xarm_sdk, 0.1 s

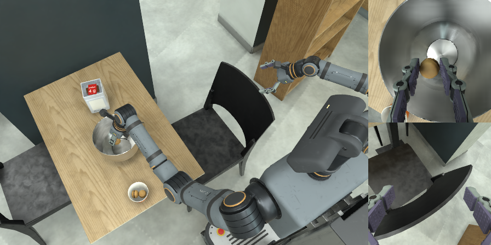R 518 -285 968, 57 47 -68, 76 -61 22, 106. L 643 384 897, 23 28 -93, 47 -87 -15, 34. Camera 3 432 2050, 42 -25 -87, -54 -84 -1
right.set_servo_cartesian([518.0, -285.3, 968.0, 161.9, -44.7, 64.2])
right.set_gripper_position(850)
left.set_servo_cartesian([643.1, 383.6, 896.7, -171.1, -19.1, 25.6])
left.set_gripper_position(271)

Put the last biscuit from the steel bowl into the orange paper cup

right.set_servo_cartesian([518.4, -285.4, 967.9, 161.7, -44.7, 64.3])
left.set_servo_cartesian([625.5, 385.1, 939.8, -175.6, -29.6, 31.0])
left.set_gripper_position(249)
